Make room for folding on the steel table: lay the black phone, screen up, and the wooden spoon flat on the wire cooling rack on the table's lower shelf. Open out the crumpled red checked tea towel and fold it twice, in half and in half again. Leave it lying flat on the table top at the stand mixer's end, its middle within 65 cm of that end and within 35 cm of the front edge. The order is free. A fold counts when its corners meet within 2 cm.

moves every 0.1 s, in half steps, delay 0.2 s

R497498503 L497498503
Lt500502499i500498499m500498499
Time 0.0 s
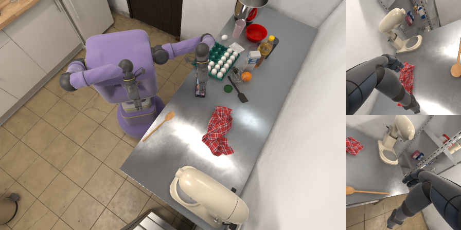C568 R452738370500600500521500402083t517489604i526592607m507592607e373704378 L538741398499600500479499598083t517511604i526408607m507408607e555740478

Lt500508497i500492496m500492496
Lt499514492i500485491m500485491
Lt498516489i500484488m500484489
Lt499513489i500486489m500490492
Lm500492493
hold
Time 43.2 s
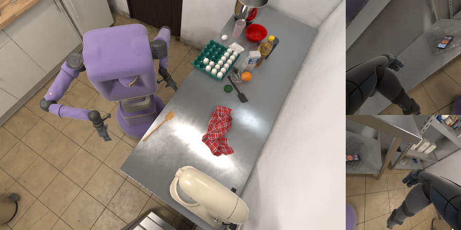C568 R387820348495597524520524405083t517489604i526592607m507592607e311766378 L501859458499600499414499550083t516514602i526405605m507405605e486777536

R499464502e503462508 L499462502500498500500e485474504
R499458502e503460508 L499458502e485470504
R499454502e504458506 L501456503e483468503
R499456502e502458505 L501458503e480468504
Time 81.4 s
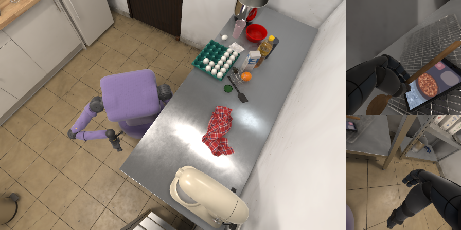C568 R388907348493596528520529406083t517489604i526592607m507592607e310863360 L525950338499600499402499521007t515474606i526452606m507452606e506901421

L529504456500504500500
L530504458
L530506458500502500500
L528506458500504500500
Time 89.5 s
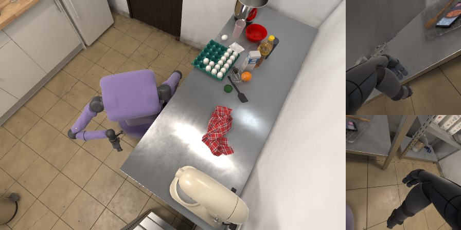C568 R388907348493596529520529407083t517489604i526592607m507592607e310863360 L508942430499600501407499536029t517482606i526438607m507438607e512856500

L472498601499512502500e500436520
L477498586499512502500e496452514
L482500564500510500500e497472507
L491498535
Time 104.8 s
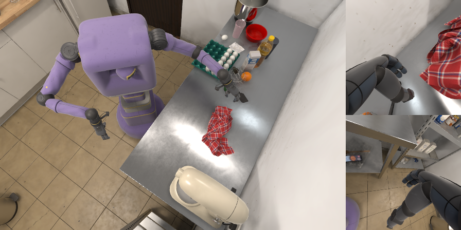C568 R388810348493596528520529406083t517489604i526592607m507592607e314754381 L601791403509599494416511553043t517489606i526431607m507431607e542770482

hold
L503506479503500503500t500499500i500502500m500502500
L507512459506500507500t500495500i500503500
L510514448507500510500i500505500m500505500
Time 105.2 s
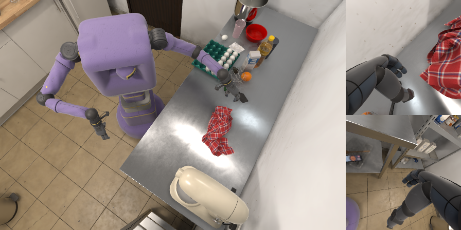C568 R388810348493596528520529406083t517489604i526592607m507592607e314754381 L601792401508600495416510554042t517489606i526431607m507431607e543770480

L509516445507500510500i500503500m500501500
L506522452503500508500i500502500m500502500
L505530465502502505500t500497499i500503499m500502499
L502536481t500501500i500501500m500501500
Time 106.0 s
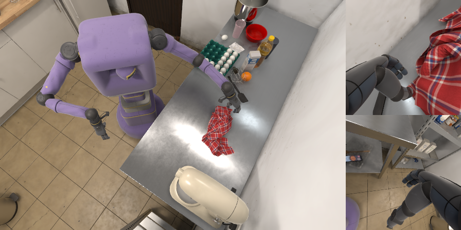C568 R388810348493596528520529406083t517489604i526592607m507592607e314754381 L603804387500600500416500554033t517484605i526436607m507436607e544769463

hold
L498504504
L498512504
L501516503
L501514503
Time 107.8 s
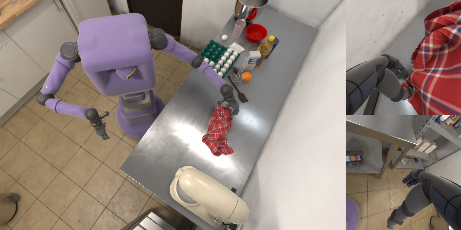C568 R388810348493596528520529406083t517489604i526592607m507592607e314754381 L604812387500600500416500554033t517484605i526436607m507436607e543771462

L497496501
hold
Lt501500501
hold
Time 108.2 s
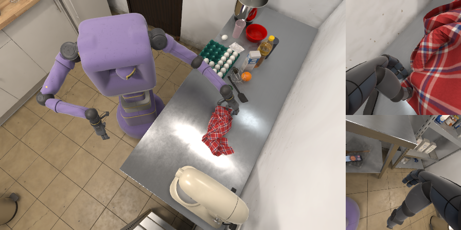C568 R388810348493596528520529406083t517489604i526592607m507592607e314755381 L604812387500600500416500554033t516484605i526436607m507436607e543771462

hold
hold
L497500503500502500500t500494500i500506500m500506500
hold
Li500506500m500506500
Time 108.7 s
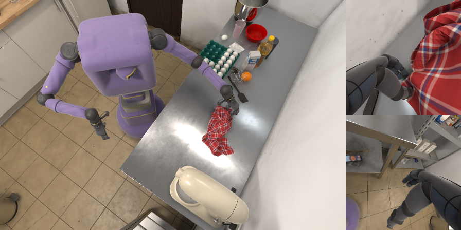C568 R388810348493596528520529406083t517489604i526592607m507592607e314754381 L604812387500600500416500554031t517483606i526437607m507437607e543771462

L499500502t500495500i500506500m500506500
Lt500495500i500506500m500506500
Lt500495500i500506500m500506500
Lt500494500i500506500m500506500
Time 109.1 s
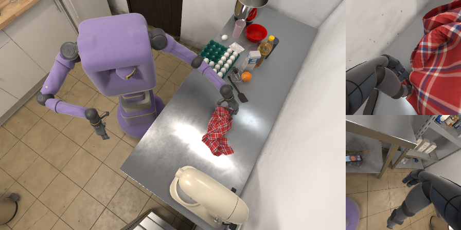C568 R388810348493596528520529406083t517489604i526592607m507592607e314754381 L604812387500600500416500554017t517477606i526445607m507445607e543771462

Lt500494500i500506500m500506500
Lt500493500i500506500m500506500
Lt500493500i500506500m500506500
Lt500493500i500506500m500506500
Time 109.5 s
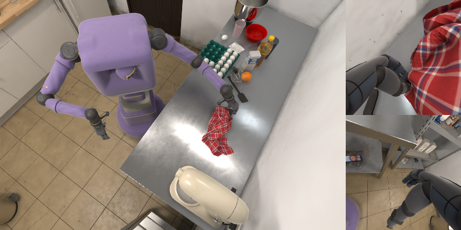C568 R388810348493596528520529406083t517489604i526592607m507592607e314754381 L604812387500600500416500554004t516472606i526452607m507452607e543771462

Lt500492500i500506500m500506500
Lt501490497i500506497m500504498
Lt502475490i500515491m500510495
Lt504463481i500523485m500515492
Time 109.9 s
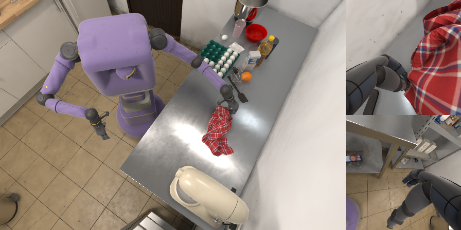C568 R388810348493596528520529406083t517489604i526592607m507592607e314754381 L604811387500600500416500554000t516469608i526455608m507455608e543771462

Lt505461478i500525483m500516492
hold
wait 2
L499484502
L499466502
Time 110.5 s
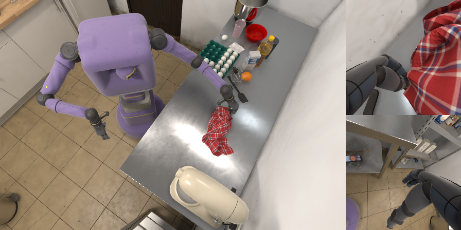C568 R388810348493596528520529406083t517489604i526592607m507592607e314754381 L604812387500600500416500554000t516467607i526457607m507457607e543771462

L499452502m500514492
L495450502498500499500
L489444500496502498500
L485440500497502497500
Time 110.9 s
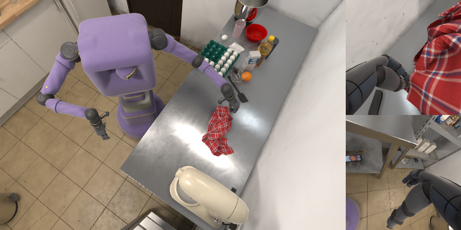C568 R388810348493596528520529406083t517489604i526592607m507592607e314754381 L604805387500600500416500554000t516466607i526457607m507457607e544769463

L477436498496504494500
L469436495493506490500
L465436495492506490500
L463434494492504490500
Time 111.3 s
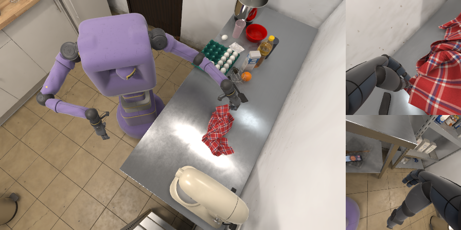C568 R388810348493596528520529406083t517489604i526592607m507592607e314754381 L600793386504600497418505556000t516466607i526457607m507457607e546767467

L464434493493504490500
L466436493493506490500
L469438497493506490500
L470446498493504492500
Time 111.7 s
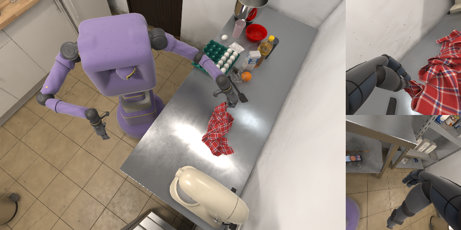C568 R388810348493596528520529406083t517489604i526592607m507592607e314754381 L593779384512599491420515559000t516466607i526458607m507457607e547765469

L481466498495502496500
hold
hold
hold
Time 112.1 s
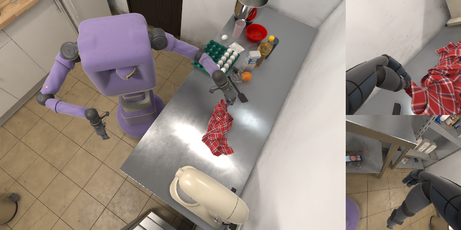C568 R388810348493596528520529406083t517489604i526592607m507592607e314754381 L589770383516598487423521560000t516466607i526458607m507458607e547765470

hold
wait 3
R503488503501502494500t500503501i500497500m500497500 L487472499497504497500
R508478506500502485500t500511501i500488500m500488500 L475446493495508496500
R510474507501502478500t500511501i500488500m500488500 L465426486494508493500
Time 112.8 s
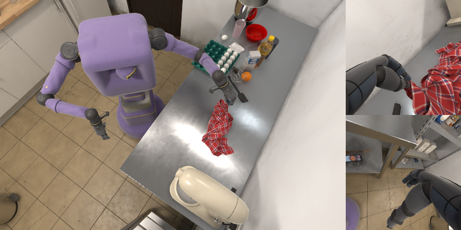C568 R388810348495596528520529406083t517490604i526591607m507591607e313754381 L588769383517598486424522561000t516466607i526458607m507458607e547764470

R510472507502504477500t500513500i500488500m500488500 L459420484493510492500
R512470508502504477500t500503500i500498500m500499500 L459416484491510491500
R514470508502504477500t500516500i500489499m500494500 L460416486491510491500
R514468508503504475500t500506500i500497500m500499500 L460416486491512491500e514462482
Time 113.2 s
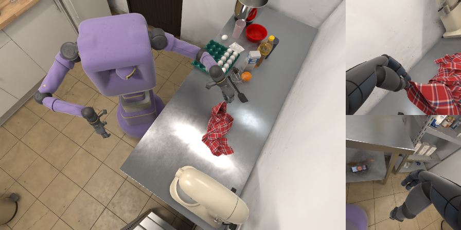C568 R391804349511595529522526406060t517503606i526578607m507578607e309753383 L580753379521596480429529565000t516466607i526458607m507458607e550759466

R512468508501504474500t501519499i500488499m500494500 L458416486493512492500e514460478
R513468510500504476500t500496500i500499500m500499500 L456414487491510491500
R514470508502504477500 L456414487491510491500
R514470508503504475500i500502500m500502500 L455414488491510491500
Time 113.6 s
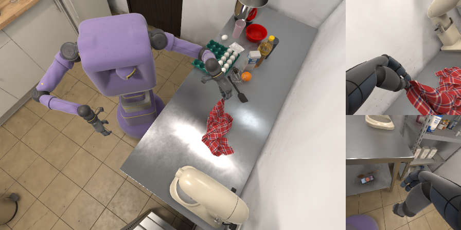C568 R395798351529591529524522405041t517516606i526572607m507572607e305753386 L572735376525593472437538568000t516466607i526458607m507458607e552751462

R514470508503504475500 L453414488488512492500
R514470508502504477500 L448414488488512492500
R514470508503504475500 L448414490488510492500
R514470508501504474500 L447412492486510492500
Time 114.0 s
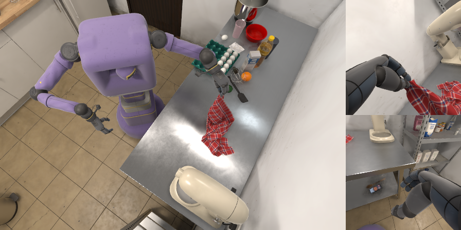C568 R399791352545584529525519405052t517507606i526574607m507574607e302753389 L562717373528588463445547570000t516466607i526458607m507458607e553745453

R514470508501506474500 L445412491486510492500
R514470508502504477500 L444412493487510490500
R514470508502504477500 L444414493487510490500
R514470508503504475500 L446414493486510492500
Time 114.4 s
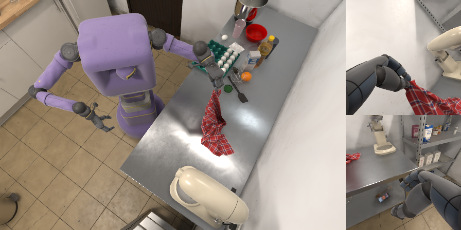C568 R403785353561574528525515404052t517506606i526574607m507574607e300754392 L551698370531582453454557568000t516466607i526458607m507458607e551738441

R514470508501504474500 L446416493488510492500
R516470509501504474500 L444416493488510492500
R515470511502504477500 L444418493488508492500
R516470509502504477500 L446418493488508492500
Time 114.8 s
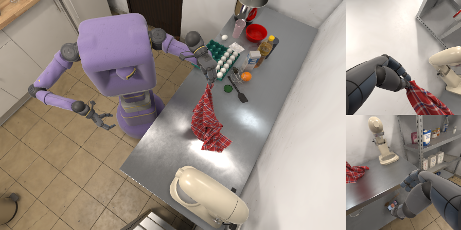C568 R407779355575561527525511404052t517506606i526574607m507574607e299755394 L539680368532576443462565566000t516466607i526458607m507458607e546727430

R516470509503504475500 L446420493487508494500
R516470509501504474500 L446420493487506494500
R516470509500504476500 L445422495487506494500
R516472509502504477500 L445422495487506494500
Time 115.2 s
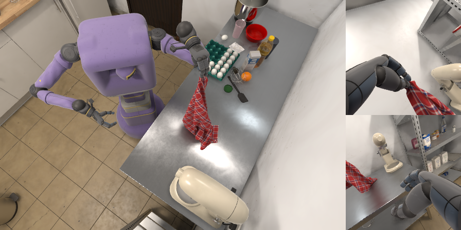C568 R411772356585546525524508403052t517506606i526574607m507574607e299758396 L527663366532569435469572562000t516466607i526458607m507458607e539716421

R516472509503504475500 L445424495487504494500e463444479
R517470510501504474500 L445424495489504495500
R517470510501506474500 L445424495489504495500
R517470510502504477500 L445426495489504495500
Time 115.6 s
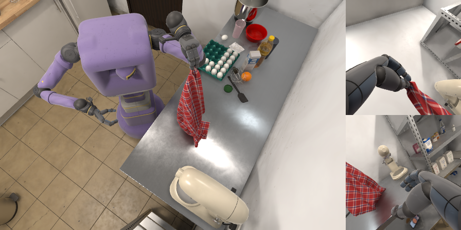C568 R414766358593530523522504403052t517506606i526574607m507574607e301764398 L516647364532562429474578556000t516466607i526458607m507458607e531703416

R517472510502504477500 L445426495489504495500
R516472509500504476500 L445424495489504495500
R516474509502504477500 L447426496489504495500
R516474509501504478500 L453434497489502495500
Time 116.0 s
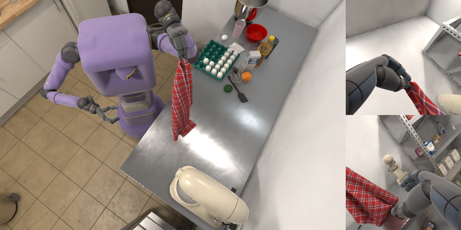C568 R418760359597512520520501402052t517506606i526574607m507574607e305774402 L504631362532556423478583551000t516466607i526458607m507458607e520692413

R515478507501504483500 L461446498491502496500
R507486503500502489500 L478468499495502498500
L493488501
L501496503
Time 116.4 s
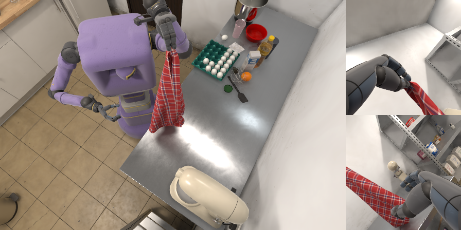C568 R421756360598500518518500402052t517506606i526574607m507574607e311781405 L496620361532551420481586547000t516466607i526458607m507458607e512684413

hold
R500498504
hold
L502498505
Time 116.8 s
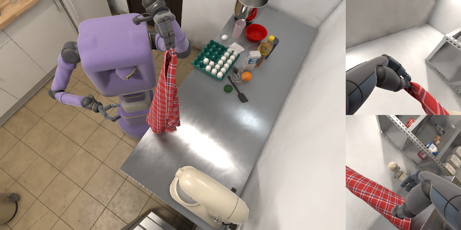C568 R421756360598500518518500402052t517506606i526574607m507574607e311781405 L496620360532550420481586547000t516466607i526458607m507458607e512684413

hold
L502498505
hold
L500498504
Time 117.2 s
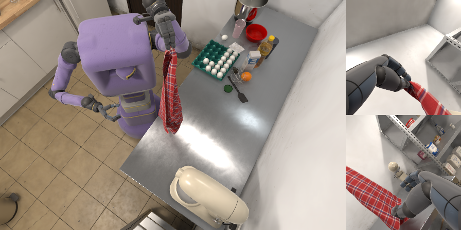C568 R421756360598500518518500402052t517506606i526574607m507574607e311781405 L496620361532550420481586547000t516466607i526458607m507458607e512684413

hold
hold
hold
hold
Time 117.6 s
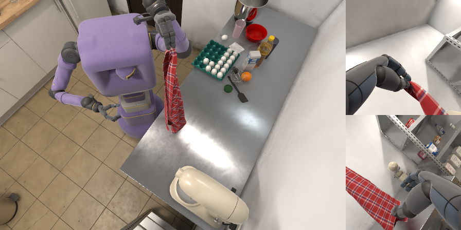C568 R421756360598500518518500402052t517506606i526574607m507574607e311781405 L496620361532550420481586547000t516466607i526458607m507458607e512684413

hold
hold
hold
hold
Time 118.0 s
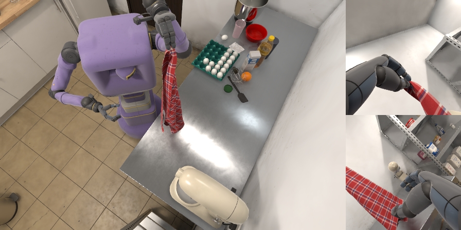C568 R421756360598500518518500402052t517506606i526574607m507574607e311781405 L496620361532550420481586547000t516466607i526458607m507458607e512684413

hold
hold
hold
hold
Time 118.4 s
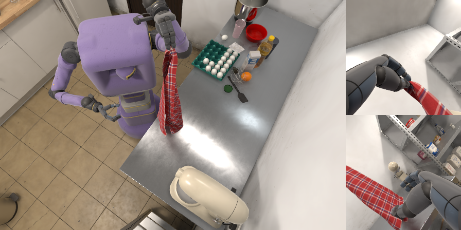C568 R421756360598500518518500402052t517506606i526574607m507574607e311781405 L496620361532550420481586547000t516466607i526458607m507458607e512684413

hold
hold
hold
hold
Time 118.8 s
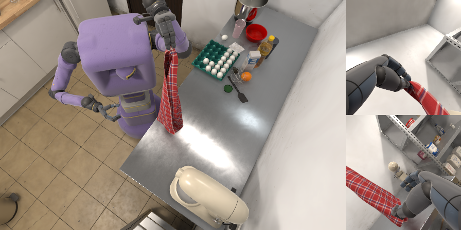C568 R421756360598500518518500402052t517506606i526574607m507574607e311781405 L496620361532550420481586547000t516466607i526458607m507458607e512684413

hold
hold
hold
hold
